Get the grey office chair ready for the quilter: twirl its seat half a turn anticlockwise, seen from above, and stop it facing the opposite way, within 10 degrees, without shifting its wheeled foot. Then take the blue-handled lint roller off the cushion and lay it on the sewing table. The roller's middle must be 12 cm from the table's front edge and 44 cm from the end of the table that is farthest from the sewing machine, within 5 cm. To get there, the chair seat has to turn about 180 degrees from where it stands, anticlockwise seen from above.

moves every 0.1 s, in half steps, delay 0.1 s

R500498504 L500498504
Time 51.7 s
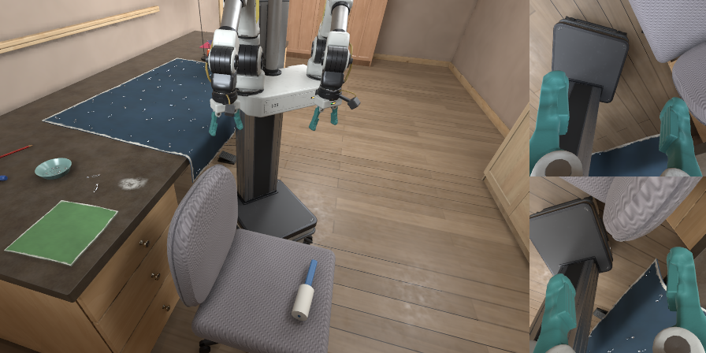C537 R475604441500600500414500450072e485505503 L550604454500600500414500450072e560515523

E490494
E466481
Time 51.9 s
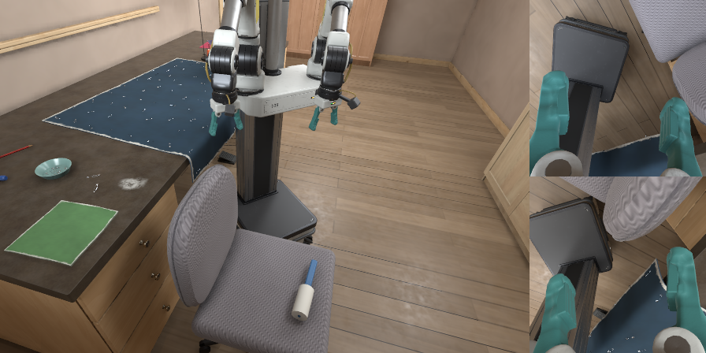C537 R475604441500600500414500450072e485505503 L550604455500600500414500450072e560514523

R502498502 L502498502 E439465
E424457
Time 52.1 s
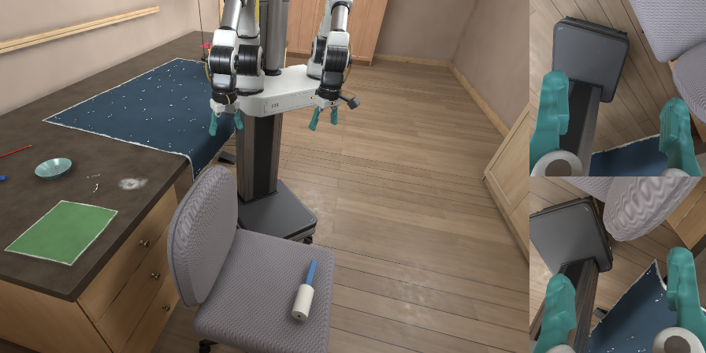C537 R475604441500600500414500450072e485505503 L550604455500600500414500450072e560515523

E431460
E455474
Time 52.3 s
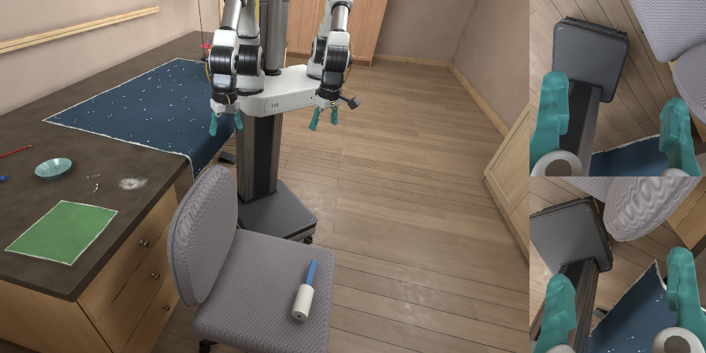C537 R475604441500600500414500450072e485505503 L550604454500600500414500450072e560515523

hold
hold
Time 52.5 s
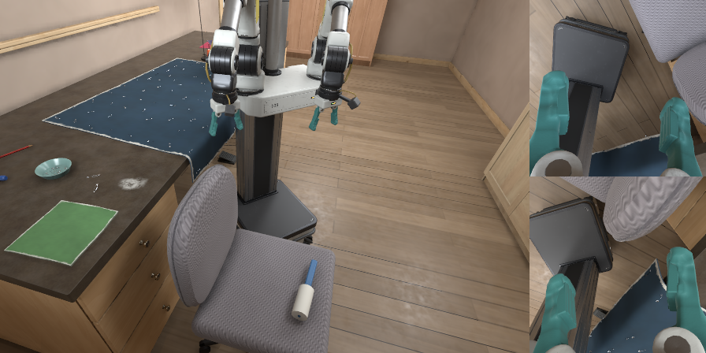C537 R475604441500600500414500450072e485505503 L550604454500600500414500450072e560515523

hold
hold
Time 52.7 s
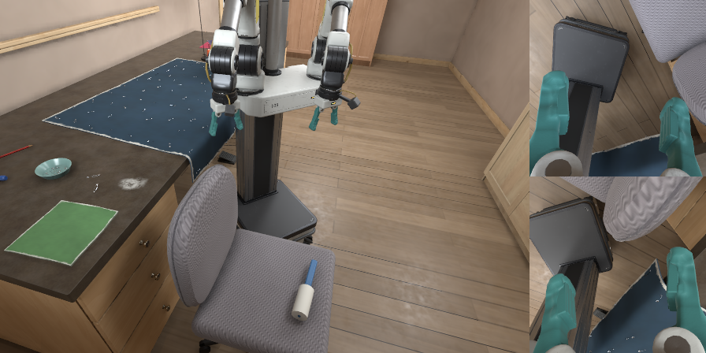C537 R475604441500600500414500450072e485505503 L550604454500600500414500450072e560515523

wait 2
R513500500500502500460 L510498511
R528504497499506498460 L522498520
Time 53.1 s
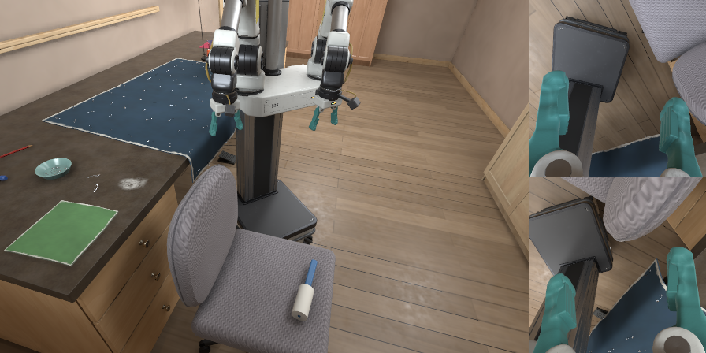C537 R476604441500600500413500450072e485505503 L550604455500600500414500450072e560514523

R556510490499510498460 L544498536
R579516484499514496500 L561498549
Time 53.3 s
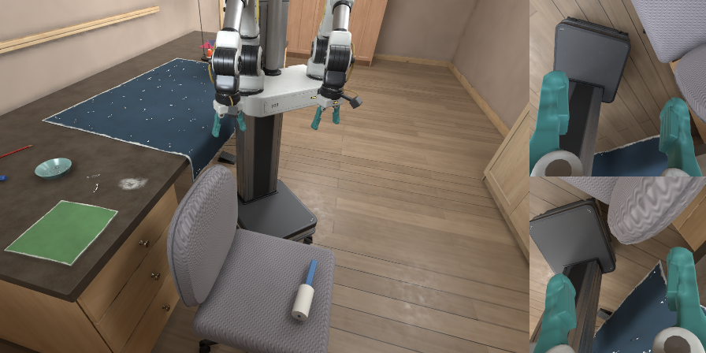C537 R480605440501600501412501453071e485505502 L554604458500600500414500450072e562513526

R598520477498518494500 L577498558
R607524474498520494460 L581498563
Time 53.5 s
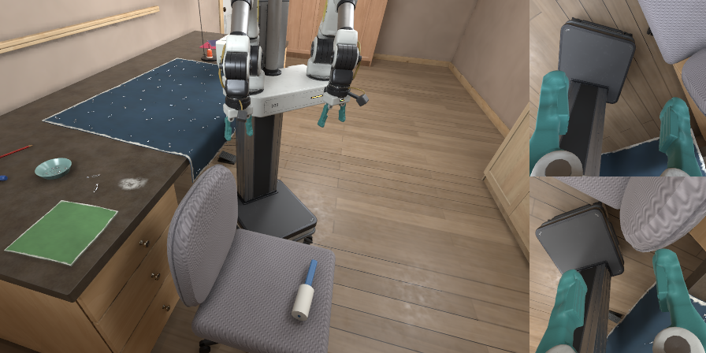C537 R489608437502600500409502458032e487506498 L561604463500600500414500450072e564511530

R609528473498522494468 L584500567
R610530475497522492500 L584500567
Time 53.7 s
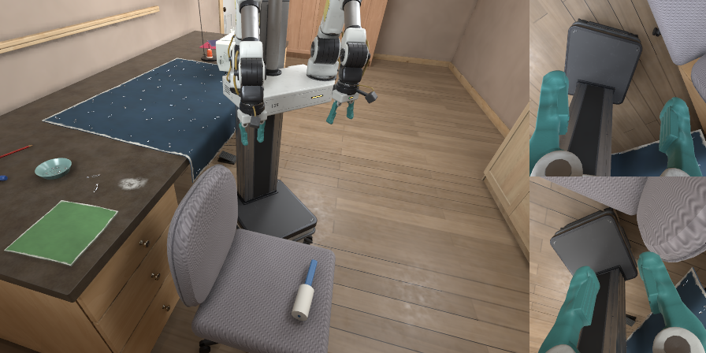C537 R500611434503600500406503465032e489507493 L569604469500600500414500450072e565509535

R610532475497522492500 L584498567
R610532475497520492500 L584498567
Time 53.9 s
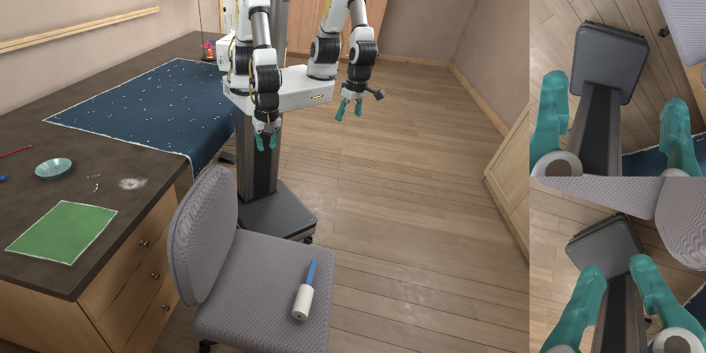C537 R511614432505600499404505472000e491509488 L578604475500600500414499450072e567507539

R607534474496520493500 L584498567
R607536474496522493500 L586498566
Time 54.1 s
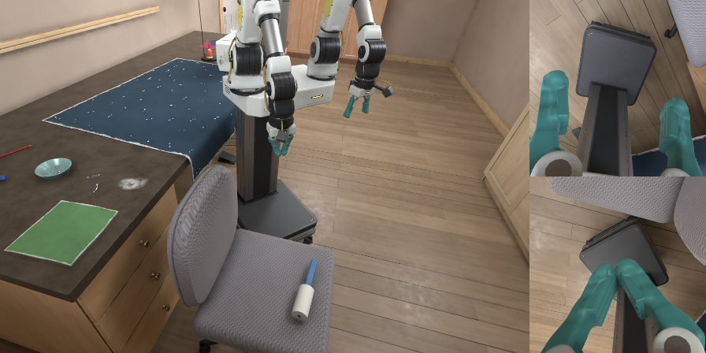C537 R521617429507600498403507479000e495512483 L586604482500600500414499450072e568506543

R607540474496522493500 L584498567
R607540472496520493500 L584500567
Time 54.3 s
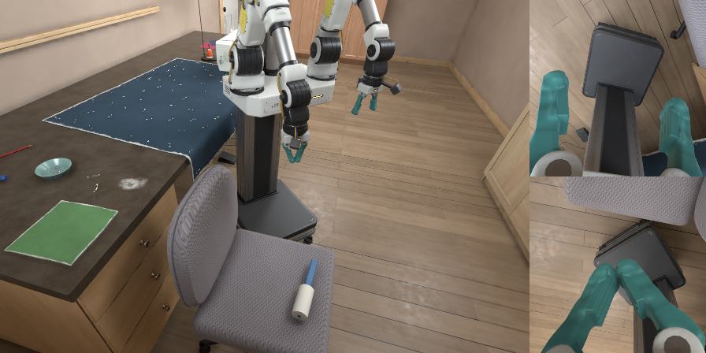C537 R532621426509600497401508486000e500516479 L594604488500600500414499450072e569505546

R605542473496520495500 L581500563
R603544474496520495500 L572498558
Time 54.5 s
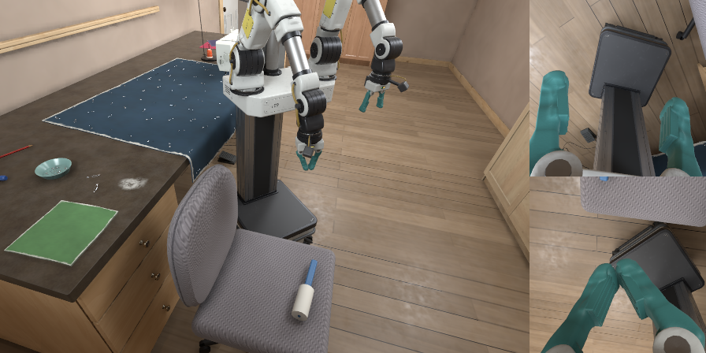C537 R542626423510599495401509493000e506521474 L602604494499600500414499450072e570505548

R604546475496520493500 L555498545
R603546474496520493500 L536498530
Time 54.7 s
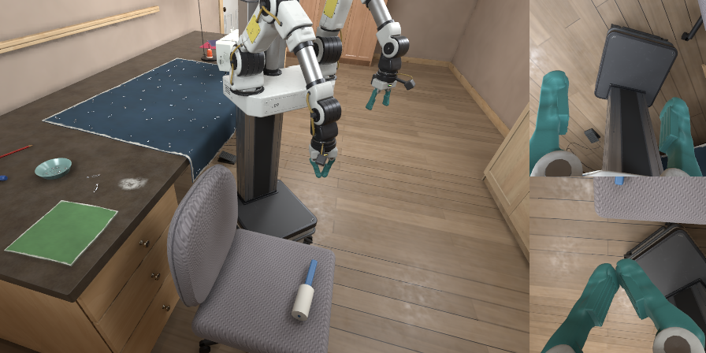C537 R552631421511599494401511499000e513526471 L608604498499600499414499450072e570505549

R603548474496520493500 L516498516
R599550473494520494500
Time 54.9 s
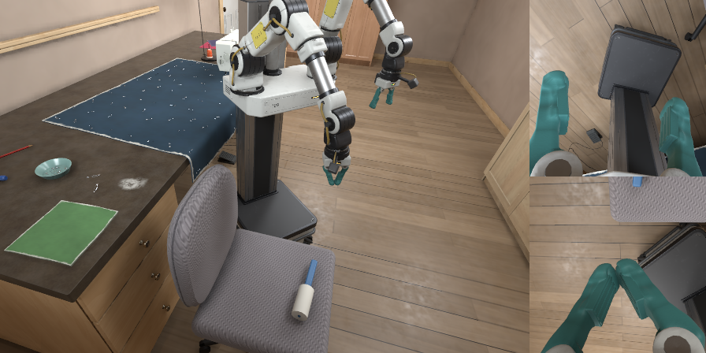C537 R563635418512599492401512506000e519533469 L611604500500600500414500450072e571505549

R599552475494520494500
R597550475494520496500
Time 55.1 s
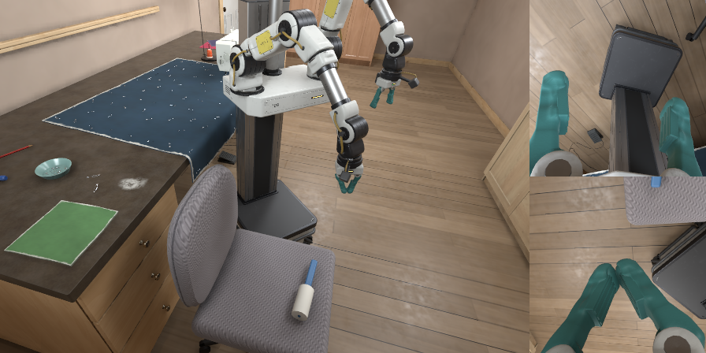C537 R572641415513599490402514513000e525541468 L611604500500600500414500450072e571505549

R593550475494518496500
R581546479494516496500
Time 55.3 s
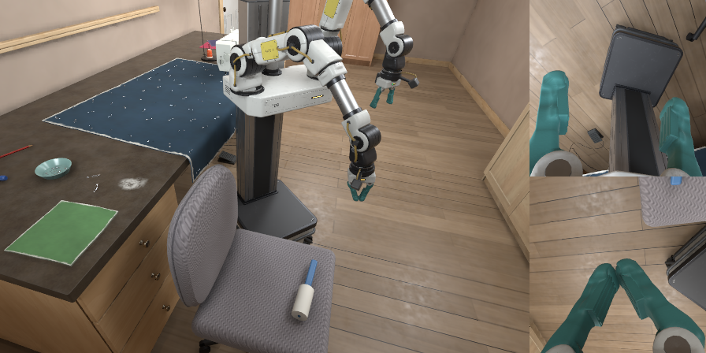C537 R582646412513598488403515519000e531551467 L611604500500600500414500450072e571505549

R560534484496512495500
R539520489497508497500
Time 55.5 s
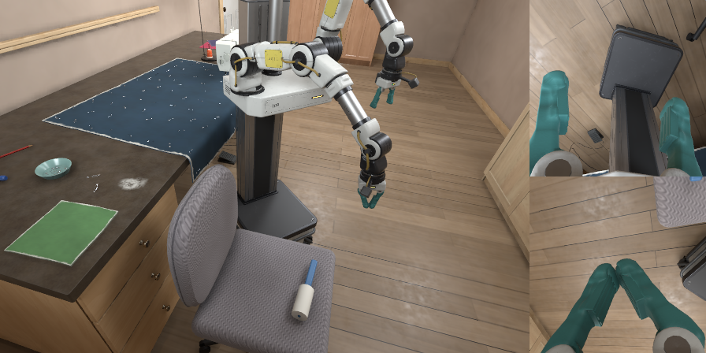C537 R589650411513598487404516523000e534560468 L611604500500600500414500450072e571505550

R519508494497504497500
hold
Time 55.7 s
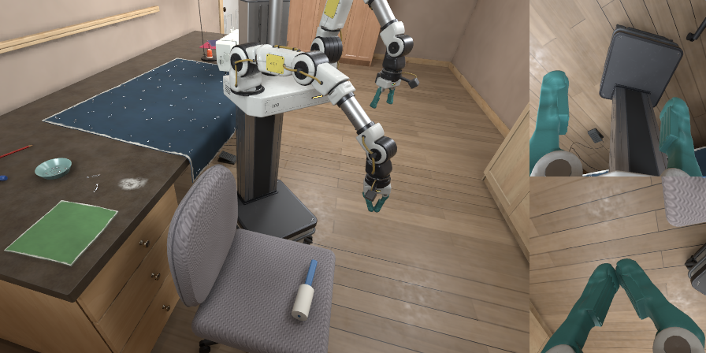C537 R591651410513598486404516525000e535564468 L611604500500600500414500450072e571505550

hold
R498498501
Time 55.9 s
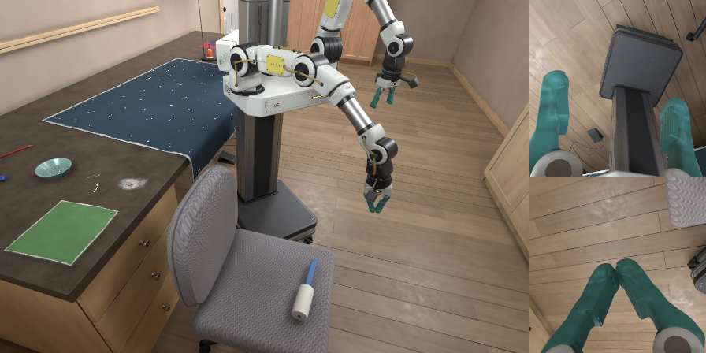C537 R591651410514598485405517525000e535564468 L611604500500600500414500450072e571505549

hold
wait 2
R496496501
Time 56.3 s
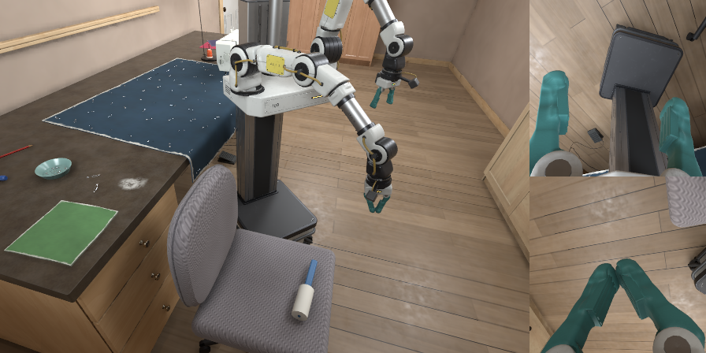C537 R591651410514598485405517525000e535564468 L611604500500600500414500450072e571505549

hold
hold
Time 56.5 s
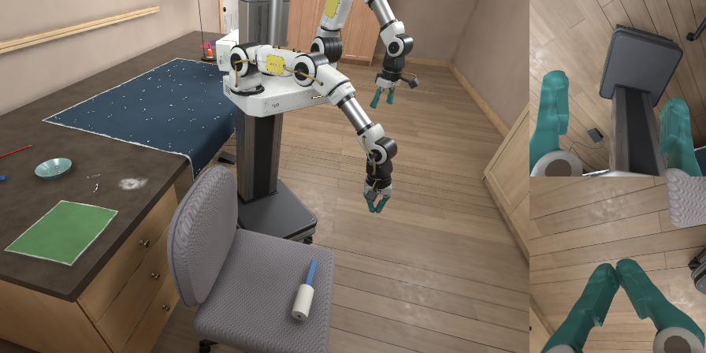C537 R591651410514598485405517525000e535563468 L611604500500600500414500450072e571505549

hold
R498500501
R498506501e499512498 L498506501e499508498
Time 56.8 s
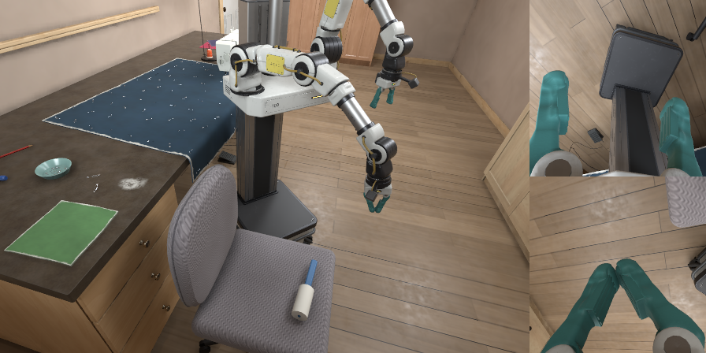C537 R591651410514598485405517525000e535563468 L611604500500600500414500450072e571505549

R498514501e499520498 L498514501e499518498
R499524503e499528498 L496524501e500528500
